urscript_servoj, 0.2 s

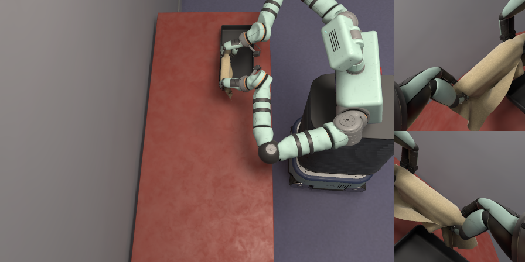R joints 105 71 -82 119 60 -69 110, 613 -126 933, 33 19 -93, 94 4 34, 0, tips 15 29 103, 17 47 105, 4 36 104. L joints 95 46 -63 113 65 -103 122, 605 22 933, 34 -16 -93, -94 -4 -34, 0, tips 15 -29 104, 14 -51 105, 4 -33 102. Torso joints 129. Base. Camera 512 890 2528, 11 -38 -92, -99 -10 -8
servoj([1.8323, 1.2411, -1.4305, 2.0836, 1.0467, -1.1990, 1.9221]) # right
rq_move(255) # right
set_thumb([0.015, 0.029, 0.103]) # right
set_index([0.017, 0.047, 0.105]) # right
set_middle([0.004, 0.036, 0.104]) # right
servoj([1.6528, 0.8009, -1.1048, 1.9659, 1.1346, -1.7893, 2.1233]) # left
rq_move(255) # left
set_thumb([0.015, -0.029, 0.104]) # left
set_index([0.014, -0.051, 0.105]) # left
set_middle([0.004, -0.033, 0.102]) # left
set_torso([0.129])
set_base([0.000, 0.000, 0.0000])

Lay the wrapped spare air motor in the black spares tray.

servoj([1.8368, 1.2340, -1.4309, 2.0853, 1.0522, -1.2062, 1.9248]) # right
set_thumb([0.017, 0.056, 0.091]) # right
set_index([0.016, 0.028, 0.096]) # right
set_middle([0.004, 0.028, 0.099]) # right
servoj([1.6561, 0.7959, -1.1052, 1.9643, 1.1367, -1.7975, 2.1333]) # left
set_thumb([0.017, -0.057, 0.091]) # left
set_index([0.017, -0.031, 0.096]) # left
set_middle([0.005, -0.028, 0.099]) # left
set_base([-0.001, -0.056, -0.0034])
